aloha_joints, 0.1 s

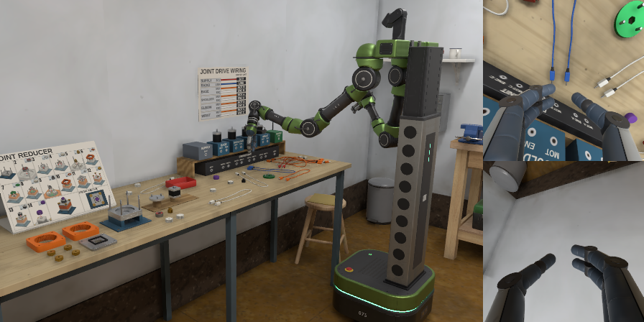R joints 23 3 138 -46 -80 -98, 492 -495 1093, 69 -41 -59, 34 91 -23, 23, tips 0 -20 145, 12 20 146, -12 20 146. L joints 14 40 70 -43 -111 -91, 650 431 934, 5 2 -100, -46 89 0, 24, tips 0 21 145, 12 -20 147, -12 -20 147. Torso joints 599. Base. Camera -900 2219 1443, 65 -72 -24, -74 -67 0
[0.236, 0.701, 1.213, -0.746, -1.942, -1.580, 0.19, 0.000, 0.021, 0.145, 0.012, -0.020, 0.147, -0.012, -0.020, 0.147, 0.403, 0.048, 2.408, -0.795, -1.398, -1.702, 0.18, 0.000, -0.020, 0.145, 0.012, 0.020, 0.146, -0.012, 0.020, 0.146, 0.599, 0.000, 0.000, 0.000]

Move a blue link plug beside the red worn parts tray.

[0.242, 0.667, 1.175, -0.728, -1.885, -1.531, 0.19, 0.000, 0.021, 0.146, 0.012, -0.020, 0.147, -0.012, -0.020, 0.147, 0.402, 0.048, 2.409, -0.796, -1.398, -1.702, 0.19, 0.000, -0.021, 0.145, 0.012, 0.020, 0.146, -0.012, 0.020, 0.146, 0.599, 0.000, 0.000, 0.000]
